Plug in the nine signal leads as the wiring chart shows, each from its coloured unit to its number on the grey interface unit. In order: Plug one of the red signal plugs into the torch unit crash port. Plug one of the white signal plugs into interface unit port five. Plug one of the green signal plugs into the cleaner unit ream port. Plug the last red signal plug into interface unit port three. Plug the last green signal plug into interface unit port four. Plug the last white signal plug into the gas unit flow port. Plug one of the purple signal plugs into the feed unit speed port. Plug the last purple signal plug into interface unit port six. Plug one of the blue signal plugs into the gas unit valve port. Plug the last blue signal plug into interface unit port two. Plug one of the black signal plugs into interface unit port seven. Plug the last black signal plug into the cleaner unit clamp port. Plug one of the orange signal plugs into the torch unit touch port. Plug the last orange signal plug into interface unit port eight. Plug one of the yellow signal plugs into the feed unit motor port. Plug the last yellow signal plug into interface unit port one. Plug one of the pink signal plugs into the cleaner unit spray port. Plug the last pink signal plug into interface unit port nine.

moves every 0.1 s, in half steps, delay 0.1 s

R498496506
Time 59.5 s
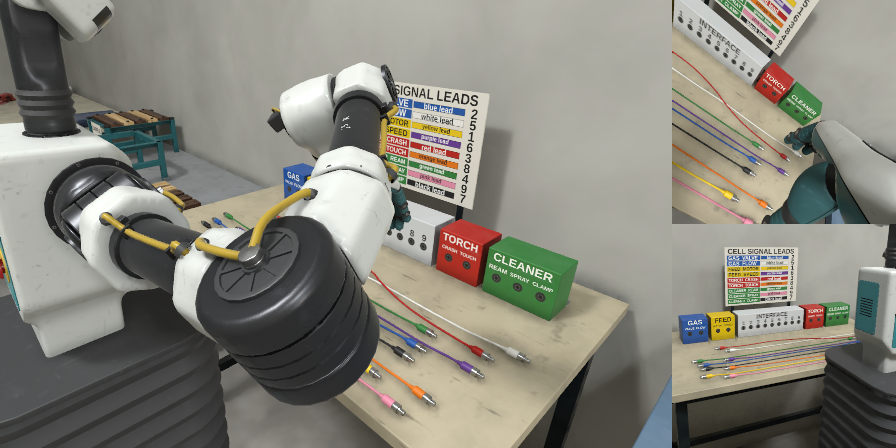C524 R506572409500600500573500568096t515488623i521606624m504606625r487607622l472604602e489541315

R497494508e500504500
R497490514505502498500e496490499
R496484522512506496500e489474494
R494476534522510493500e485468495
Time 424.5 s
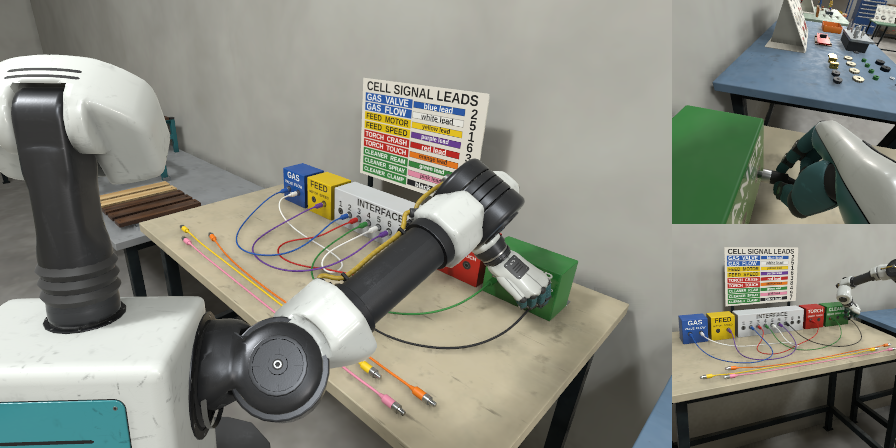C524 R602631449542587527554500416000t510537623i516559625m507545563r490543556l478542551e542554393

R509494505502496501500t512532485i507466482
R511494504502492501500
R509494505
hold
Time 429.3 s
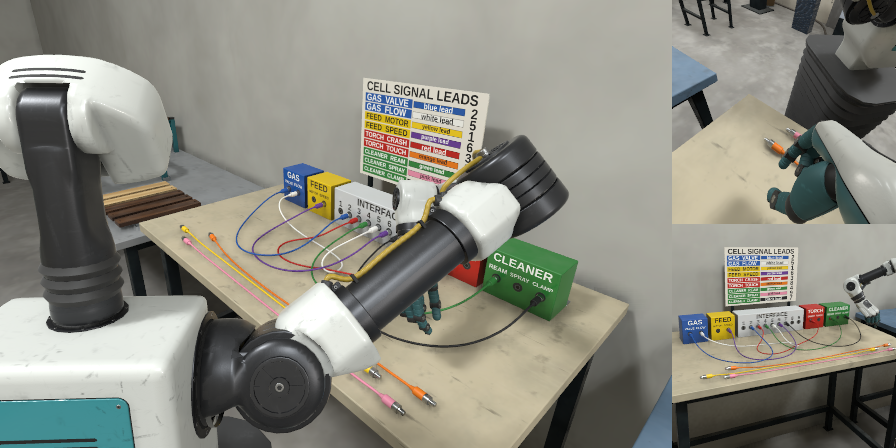C524 R536620412537590479437508422014t515527624i515567625m506544574r490540566l479539560e547542377

R442512466475540497500
R467508480487524500500
R486502491
R495498496500502500500
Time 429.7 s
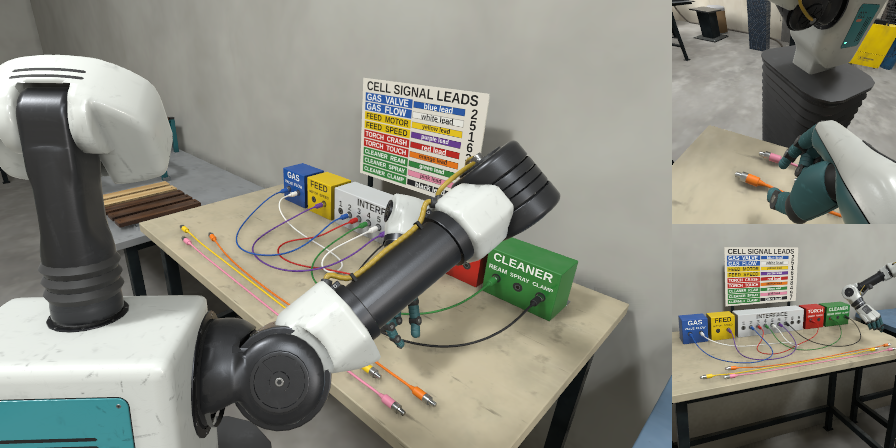C524 R528622407533587462424500435014t515527624i515567625m506544574r490540566l479539560e547544379

hold
hold
R507516481t500503499i500497499
R516536463t501510498i501491498m500500498r500500498l500500498
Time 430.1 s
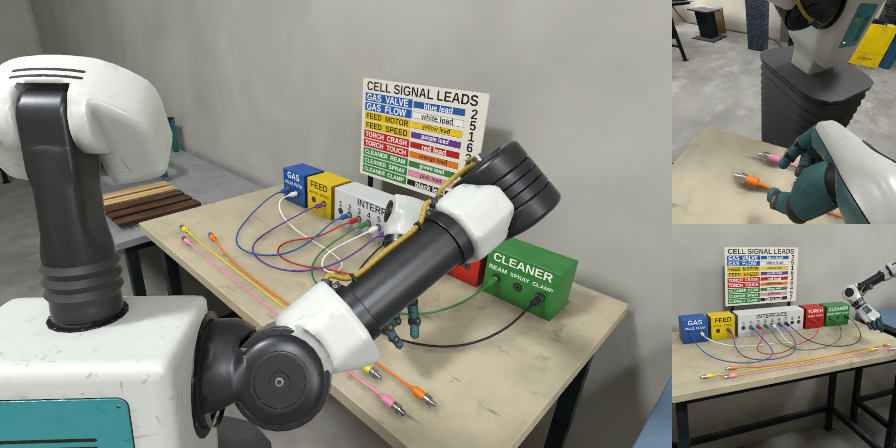C524 R528623406533586462424501435013t515527624i515567625m506544574r490540566l479539560e548545378

R520548450t500504499i500496499m500500499r500500499l500500499
R520550452t501509498i501491498m500500498r500500498l500500498
R513548464t500495501i499504501m500500501r500500501l500500501
R506542479
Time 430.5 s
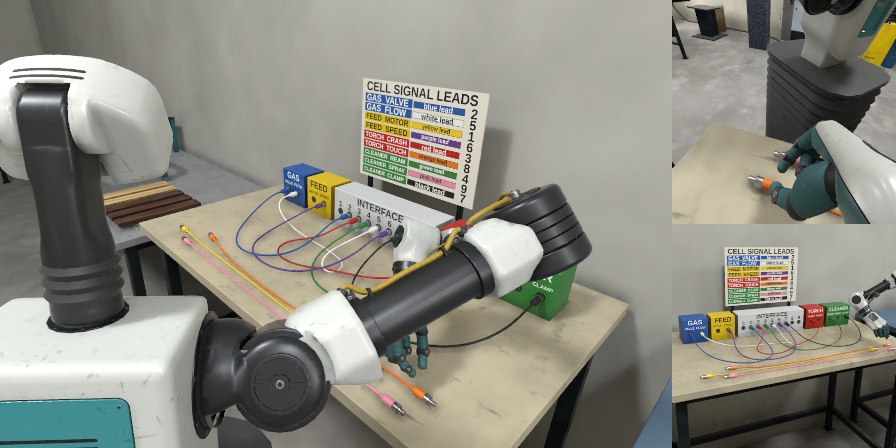C524 R532634397533587462424500435002t516535623i516559624m506544573r490540564l479539558e556556371

R499532491m500500502
R497526497r500500501
R498520499
R500514500
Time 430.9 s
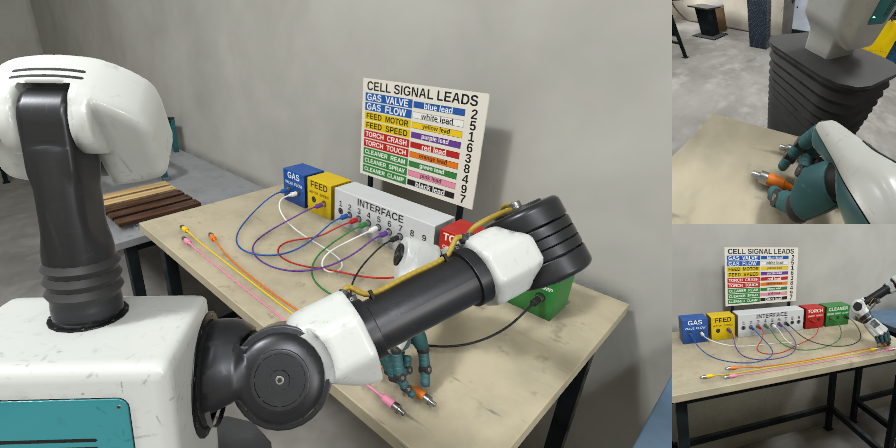C524 R532640396533586462424501435011t515529624i515565625m506544575r490540566l479539559e556558373

R499508497
hold
hold
Rt499500500
